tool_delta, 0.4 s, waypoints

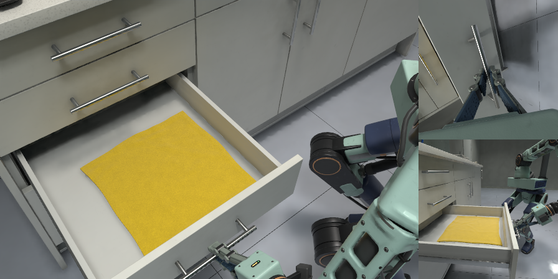R 23 788 368, -49 58 65, 35 82 -46, 10. Camera 1302, 0 76 65, 100 0 0

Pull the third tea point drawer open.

R499504487500499500490
